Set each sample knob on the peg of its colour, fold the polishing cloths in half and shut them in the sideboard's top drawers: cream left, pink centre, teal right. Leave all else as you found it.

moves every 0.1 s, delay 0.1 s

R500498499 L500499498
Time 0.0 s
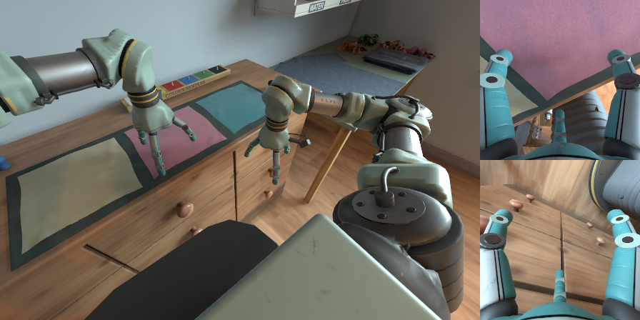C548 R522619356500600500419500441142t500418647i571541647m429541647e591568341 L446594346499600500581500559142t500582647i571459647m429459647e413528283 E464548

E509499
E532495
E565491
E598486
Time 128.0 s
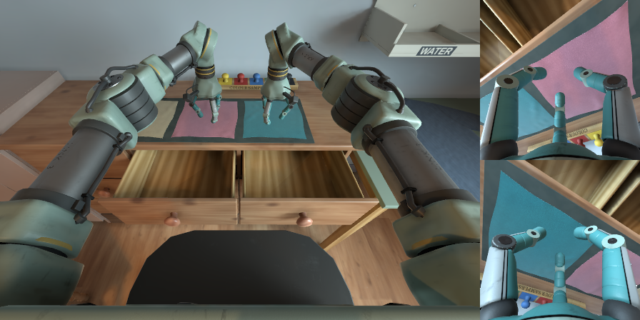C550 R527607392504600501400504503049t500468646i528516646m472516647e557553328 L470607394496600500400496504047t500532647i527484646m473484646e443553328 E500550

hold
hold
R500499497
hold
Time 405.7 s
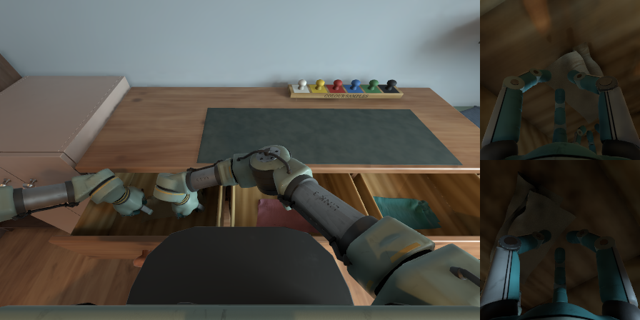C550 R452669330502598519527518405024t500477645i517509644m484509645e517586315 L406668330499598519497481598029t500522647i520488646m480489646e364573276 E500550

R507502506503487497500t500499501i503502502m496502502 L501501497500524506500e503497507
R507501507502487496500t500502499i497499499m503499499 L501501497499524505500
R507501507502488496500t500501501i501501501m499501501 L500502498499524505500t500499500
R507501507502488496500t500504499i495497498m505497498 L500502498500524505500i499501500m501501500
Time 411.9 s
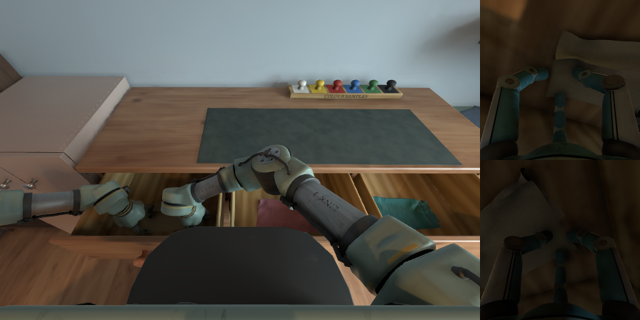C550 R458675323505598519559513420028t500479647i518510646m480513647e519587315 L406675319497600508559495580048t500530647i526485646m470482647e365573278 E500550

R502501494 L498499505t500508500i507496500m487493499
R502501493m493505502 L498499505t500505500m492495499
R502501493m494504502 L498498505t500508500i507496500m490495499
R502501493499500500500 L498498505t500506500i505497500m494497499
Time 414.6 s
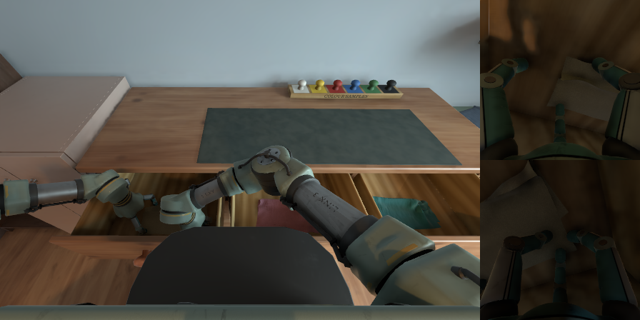C550 R459675317505598519559512420027t500479647i518510646m481512647e519587315 L403675326498600505559497580104t500559647i551471647m446469647e367573282 E500550

R501498510503500500500 Li495503500m506504500
R500498510 Lt500497500i498501500m503502500
R500498510503500499500 Lt500509500i511494500m492496500
R499498510503500499500m500499500 Lm490495500
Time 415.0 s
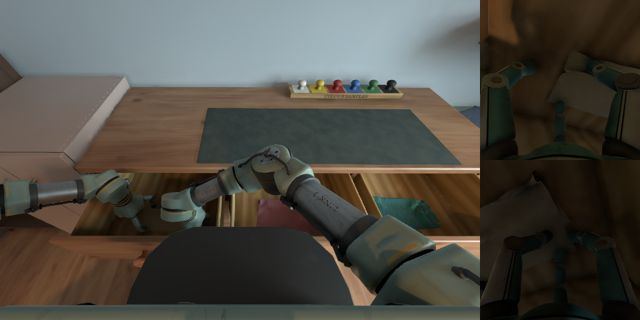C550 R459675320505598521559514420027t500479647i518510646m480512647e519587315 L403676326498600505559497580085t500551647i542476647m454474646e367573282 E500550

R499498510 Lm490494500
R499498510503500500500 Lm492495500
R500499510m501499500
R500499510502500500500 Li501499500
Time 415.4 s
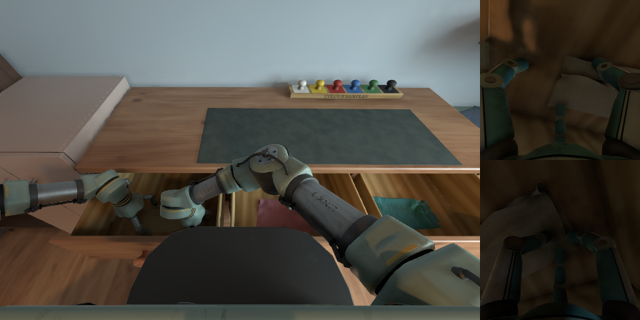C550 R458675324506597524559516421027t500479647i518510646m480511647e518586315 L403675326498600506559497580106t500561647i552470647m445469647e367573282 E500550

R500500509502500499500 Lm499499500
R499500507502500499500 Lm501500500
R499500506m500500499 Lm501501500
R500500504 Lm502501500
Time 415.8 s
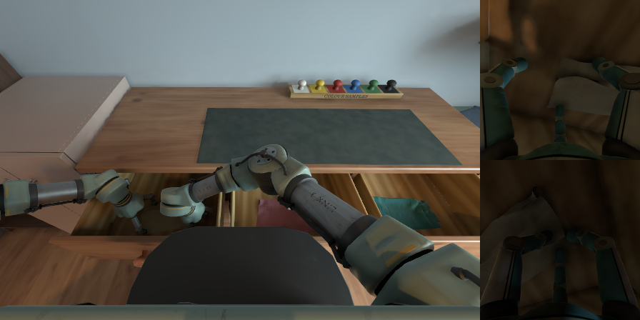C550 R458675327507596526559517421026t500479647i518510646m482510647e517586315 L403675326498600505559497580109t500561647i553470647m443467647e367573282 E500550

R501500503501500500500 Lm502501500
R501499501 Lm503501500
R501499500 Lm503502500
Rm500500501 Lm504502500
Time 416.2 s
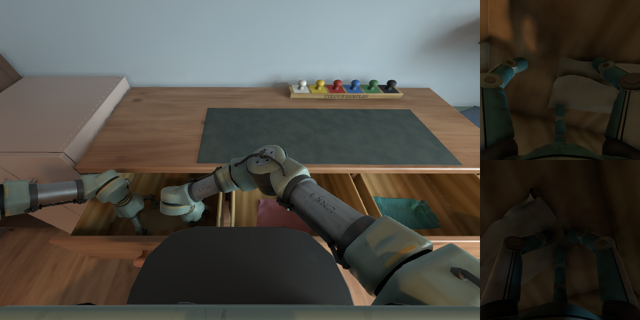C550 R458675328507596527559518421026t500479647i518510646m482510646e516586314 L403676326498600505559497580107t500561647i553470647m445468646e367573282 E500550

hold
Lm503501500
Rm499501501
Lm503501501
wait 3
R501499500
R501499501m498502501
R501499503501500500500
R501499504502500500500
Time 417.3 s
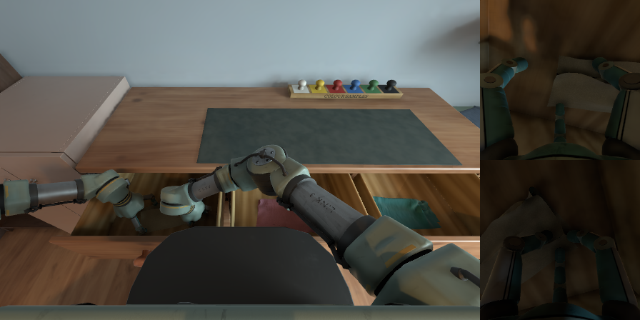C550 R458675329507596527559518421026t500479647i518510646m482510646e516586314 L403675326498600505559497580105t500561647i553470647m447470647e367573282 E500550

R500499505
R500498505503500500500
R500498505
R500498505
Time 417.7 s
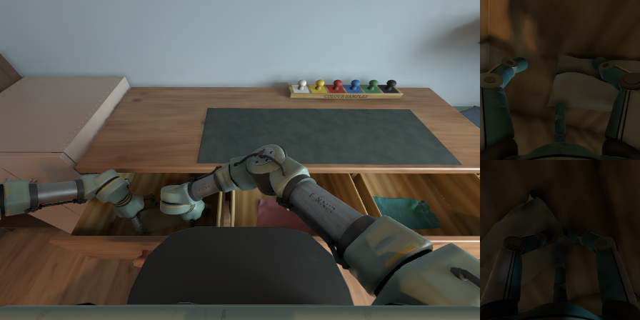C550 R457675330507596529559519422027t500479647i518510646m481511647e516586314 L403675326498600505559497580105t500561647i553470647m447470647e367573282 E500550

R500498504502500500500
R501498503
R501499502
Rm501500500 Lm502500501
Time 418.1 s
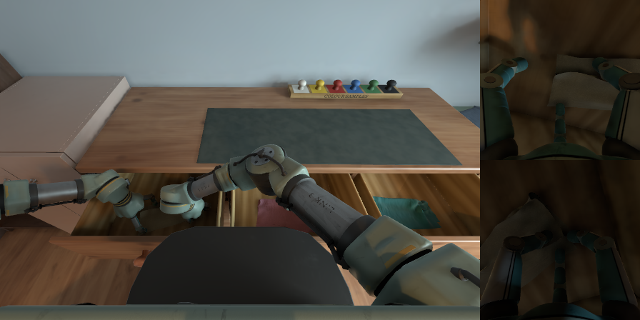C550 R457675332507595530559521422027t500479647i518510646m480512647e516585314 L403675326498600505559497580105t500561647i553470647m447470647e367573282 E500550

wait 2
R501496499m502499500 L500496499
R500492499t500499500i501501501m501500500 L500492499t500499500i499500500m501500500
R498488497500503500500 L501487498501498500500t500495500i494503500m505503500
R496486495499506502500t500497500i503502500m497502500 L503483497500495500500t500497500i498501500m501501499
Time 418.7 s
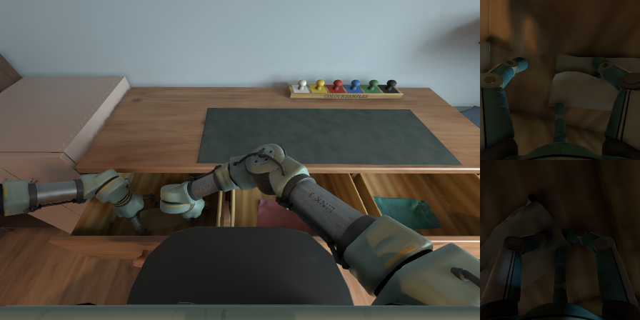C550 R457674332507595531559521422027t500478647i518510647m481511647e516585314 L403675326498600505559497580105t500561647i553469647m448470647e367573281 E500550

R494487493497511504500t500497500i503502500 L504483495500489499500t500493500i492505500m507505500
R493489492495515506500 L504485495500484499500t500499500i499501500m500500499
R492490492494518508500t500496500i504502500m496502500 L504487494499480499500t500498500i494504500m506503500
R490491491494520508500 L505488494499479499500t500492500i487508499m513507499
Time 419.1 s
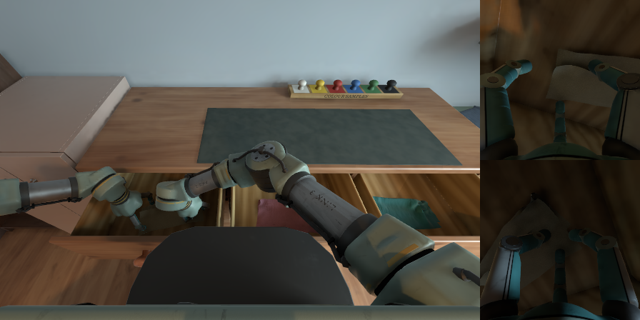C550 R456670330507596528550521416033t500475647i521512647m479512647e516583315 L404670325498600505551496586092t500555647i547473647m453473647e365571280 E500550

R490490491494520508500t500494500i505503500m494503500 L505487493499478499500t500501500i499501500m502501500
R491490491494520508500t500497500i503501500m497501500 L505487493499478499500t500501500i504498500m496498500
R492489491494520507500t500494500i506503500m494503500 L504486494499478499500
R494489491494521506500t500497500i503502500m498502500 L504487495499478499500t500499500i503498500m497498500
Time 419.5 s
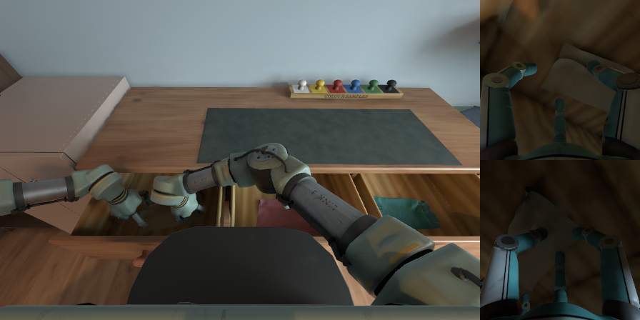C550 R452668328503598520529518406044t500470647i526515647m474515647e516585315 L405666324498600504529497596085t500554647i543476647m457475647e364570278 E500550

R495488492495522505500t500493500i506504500m494504500 L504488496499478499500
R497488493495522503500t500498500i502502500m498502500 L504489497499478499500t500500499
R498487493495522502500t500493500i506504500m494503500 L503488498499478499500t500499500
R499487494495522502500t500498500i503501500m497501500 L503488498499478500500i499500500m501501500
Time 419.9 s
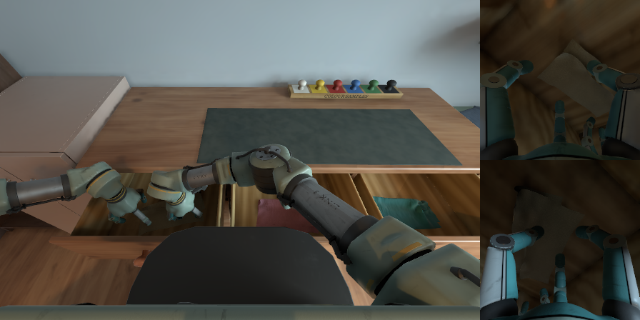C550 R450664325501599513504513401056t500464647i531518647m469518647e517585315 L406663323499600502505498600090t500553647i546474647m454473647e363570276 E500550

R499486494495522502500t500493499i507504499m493504499 L503488498499478500500t500495500i494503500m506504500
R500486494496522502500t500498499i503501499m497502499 L503488498499479500500t500499500i499500500m500501500
R500485494496522502500t500493500i506504500m493504500 L503487499499479500500t500494499i493504499m507504499
R500486494496522502500t500496500i503502500m497502500 L503487499499479500500t500501500i501500500m499499500
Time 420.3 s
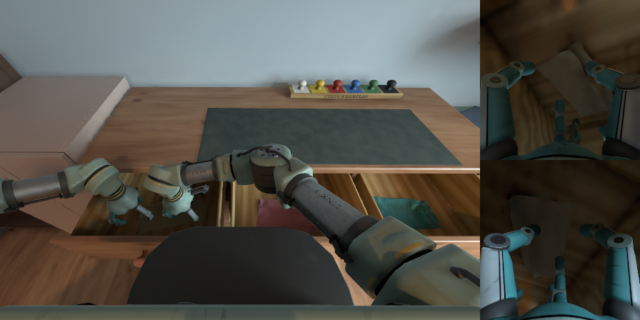C550 R449660323502600507479507402068t500458646i536521646m464521647e517585315 L407660322499600501480499598083t500550647i543475647m457476647e363569276 E500550

R500486495495520502500t500493500i506503500m494503500 L503488499499480500500t500501500
R500488495496518501500t500496500i503502500m497502500 L503490498499482500500e500496502
R500491496497514501500t500496500i504502500m496502500 L502492498500486500500i502499500
R501493497498510501500 L502494499500490500500
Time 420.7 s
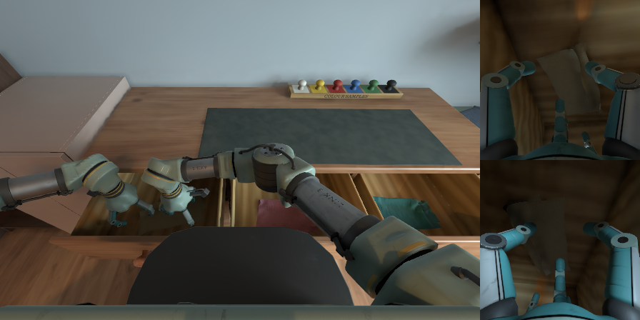C550 R449656322501600502457502410080t500452646i541524646m458524647e518585316 L407656322499600499459500591084t500550646i543475647m457475647e363568276 E500550

L501496499
hold
hold
hold
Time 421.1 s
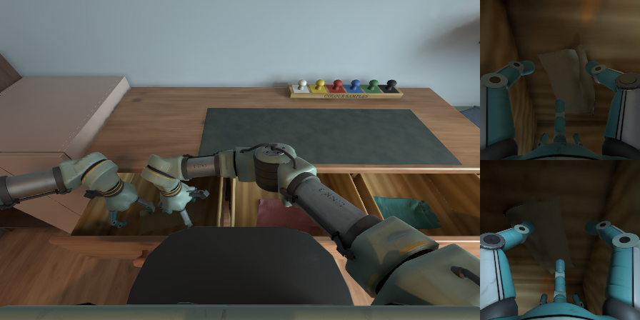C550 R448655322500600500450500414084t500450646i543525646m456525647e519585316 L407655322499600499451500587085t500550646i544475647m457475647e363568276 E500550

R501499499500498500500t500501500i499500500m501500500 L501499500
R501501499500496500500t500503500i497499500m503499500 L502500501501500500500t500499500i499501500m501501500
R501503500501492499500t500506499i492496499m507496499 L502501503502501500500i499500500
R502506500502487499500t500503500i497498500m502498500 L503502504504502500500
R502508501503483499500t500504500i496497500m504497500 L503504506505502500500t500495500i494503500m506503500
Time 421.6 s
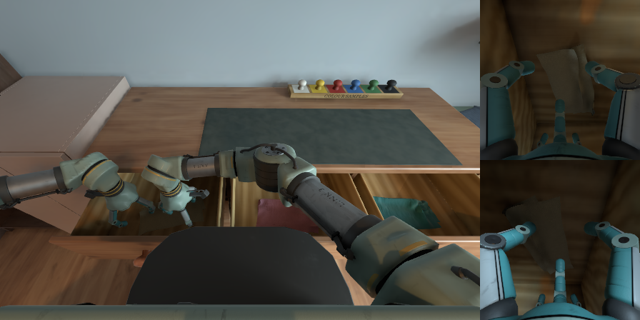C550 R449655322500600500453500412078t500453646i540524646m459524647e518585316 L408655323499600500451500587084t500550646i543475647m457475647e363568276 E500550

R502510501503480499500t500510499i488493498m512493498 L503505507506502500500t500499500i499500500m501500500
R503511501503478499500t500504500i497498500m504498500 L504506508506502500500t500495500i494503500m506503500
R503511501503477499500t500506500i493496499m507496499 L504506508506503500500t500500501i501500500m499500500
R503511501503477499500t500501501i501500501m500500501 L504506509506503500500t500501500i501500500
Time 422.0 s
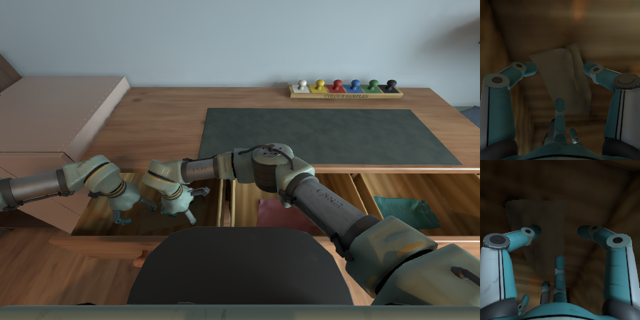C550 R449659322502600503472504404059t500461646i532518645m468518646e518585315 L408657325499600506453495588077t500547647i540476647m460477647e363569276 E500550

R503511501503477499500t500504500i495497500m506497500 L503506509507503500500t500501500i501500500m498499500
R503511501503478499500t500511497i486492496m514492496 L503506509507503500500
R503510501503478499500t500504500i497498500m504498500 L503505509507503501500m501500500
R504509501503477499500t500503501i500500501m500500501 L503505509506502501500t500496499i494503499m506503499
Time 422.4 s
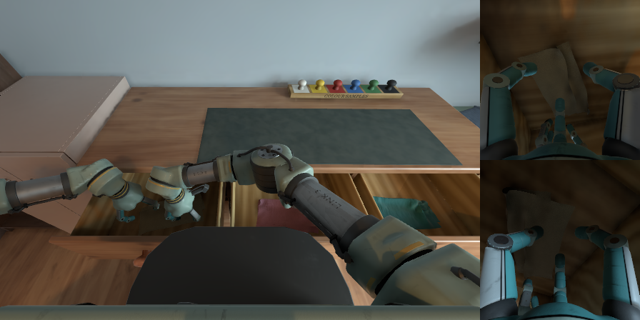C550 R450663323502600507497507400048t500466646i527515645m473515645e517585315 L409660329499599513456488589077t500547647i540477647m460477647e363571276 E500550

R506508501503477499500t500500501i499500501m501499501 L503505509506502502500t500499500i499501500m501501500
R507508502502477498500t500509497i488493496m512493496 L503506509505502502500t500495499i495503499m505503499
R508507502502478497500t500502500i500500501m500500501 L503505509505502503500t500500501i501499500m499499500
R508506503502478496500t500505499i496498499m504498499 L503505510505502504500
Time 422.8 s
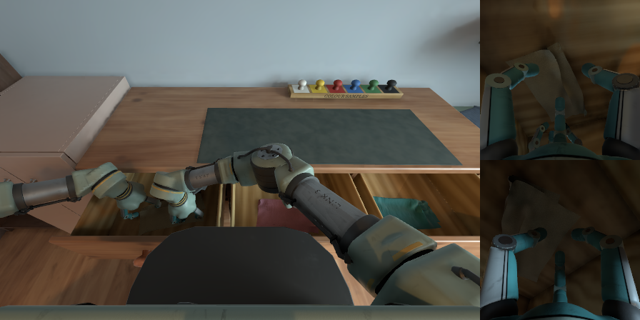C550 R451666323501599510523510403037t500471645i522513645m478512645e518585315 L410662332498598519459482589071t500544646i537479646m463479646e364573277 E500550

R509504503503478496500t500498502i503502503m496502503 L503505510505502505500m498499501
R510504503503478496500t500499501i500500501m501500501 L503505510505502505500
R511503503502478495500t500505499i492495497m509495497 L502505510505501504500t500499499i500500501
R512503503502478495500t500501500i501500500m501500500 L502505509504501504500
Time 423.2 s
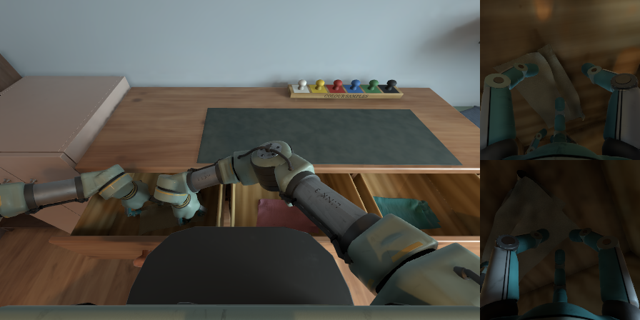C550 R454668324502599513547511412035t500472646i521512646m479512646e518584316 L411664336494597524462475589073t500545647i538478646m462478647e366575279 E500550

R511503503502478495500t500505499i494496498m506496498 L502505510504502504500i499501500m501501499
R512503503502478495500t500500501i502501502m497502502 L502505510505502505500t500499500m501501500
R511502503502478495500t500502502i500500502m499501502e503498502 L502504510505502505500
R511502503502479496500t500500501i503502501m498501501 L503504509504501504500t500496500i495503499m505503499
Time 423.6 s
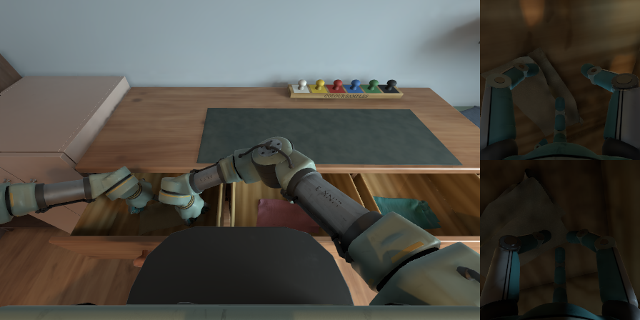C550 R458670326504599516567509427025t500477645i517509645m484509645e519582317 L411666339491595529464470588071t500544646i537478647m462479646e368577282 E500550

R510502502502481496500t500505499i494497498m507496498 L502504508504501503500t500499500i499500500m501500500
R508501502502486497500t500502500i499500500m500499500 L502503505503501503500i501500500
R506500501501490498500t500505498i494497498m505497498 L502502503
R503499500t500500501i502501501m496502501 Lt500501500
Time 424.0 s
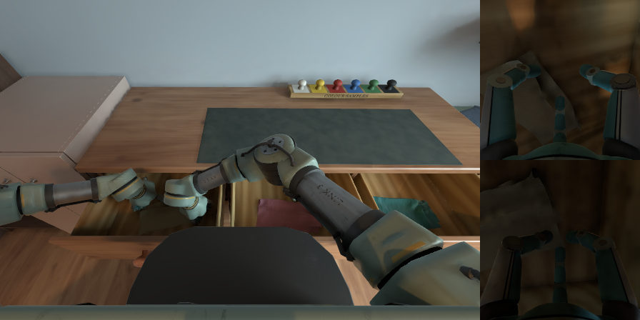C550 R461671327505598519582507443021t500479646i516509645m485508645e520581318 L411668342487593533467464587067t500542646i536479646m464479646e370579283 E500550

Rm497502501
Rt500498501
Ri502501501
hold
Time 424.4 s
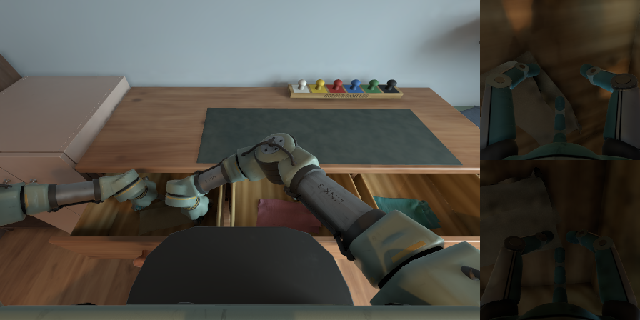C550 R461671327505598520585506447025t500479647i518510646m482510646e521581318 L411668343486593534468463587068t500542646i537479646m464479647e370579284 E500550

hold
R500501501500500499500 L499501500
R499504503 L497504500499500500500
R498506503500500498500 L497507500498500499500
R498506502 L498508500
R499505501 L500507500498500499500
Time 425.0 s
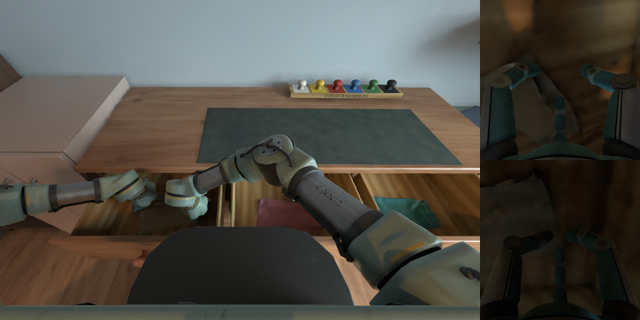C550 R461672328506598520585505447025t500479647i518510646m482510646e519581317 L410670343486593533468464588068t500542646i537479646m464479647e370580284 E500550

R500504500 L500506500
R501502499
L501501499499501500500
hold
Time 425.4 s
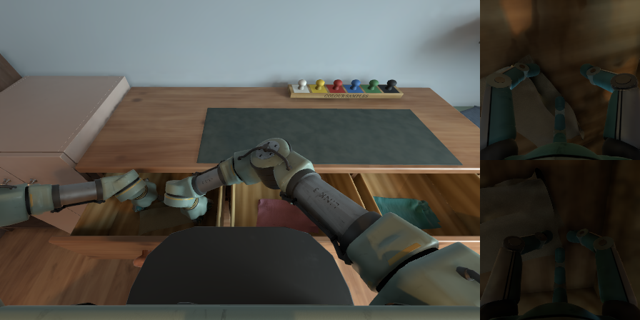C550 R461674328507598520585505447025t500479647i518510646m482510646e518583316 L410672343487594532467466588068t500542646i537479646m464479647e371581284 E500550

R501499499
hold
hold
L501500499
L501502499
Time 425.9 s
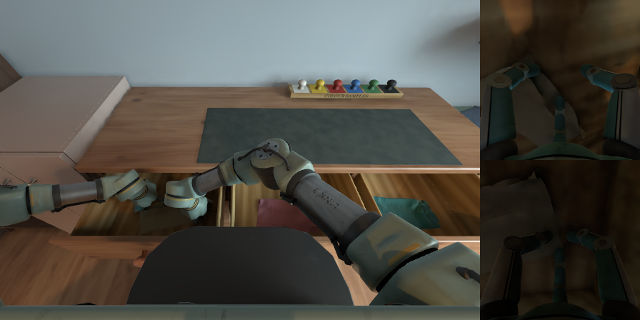C550 R461675328507598520585505447025t500479647i518510646m482510646e518583316 L410672343488594531468467589068t500542646i537479646m464479647e371581284 E500550

L501504499
L501504499
L501504499
L501503499
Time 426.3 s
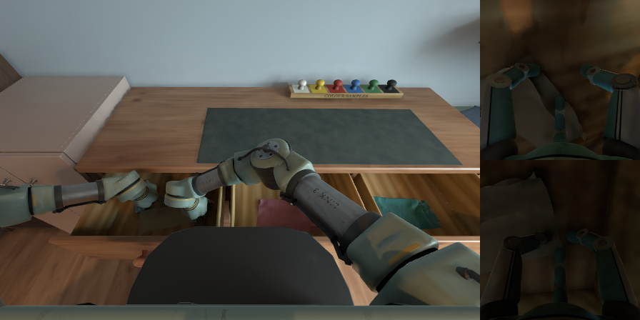C550 R461675328507598520585505447025t500479647i518510646m482510646e518583316 L410674343488594531468467589068t500542646i537479646m464479647e371582284 E500550

L501503499
Lm499499500
hold
Li499498501m498499501
